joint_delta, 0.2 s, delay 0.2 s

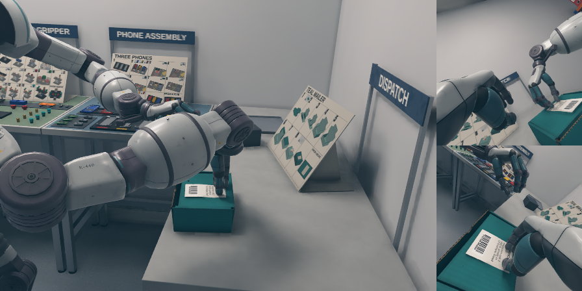R joints 75 25 -54 78 84 -77 -50, 758 -11 943, 0 0 -100, 0 100 0, 23, tips 22 36 153, 30 79 155, 6 80 154. L joints 51 66 -61 126 -41 -35 102, 660 170 1026, 73 -31 -61, -57 24 -79, 22, tips 21 -37 153, 30 -79 154, 5 -79 155. Torso joints 515. Base. Camera 761 -1023 1447, -1 93 -36, 100 3 4

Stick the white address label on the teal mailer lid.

R498498498493500501493489t500508499i500495499m500497499 L498499502497497503503501t500500500i500500500m500501500 B500500500
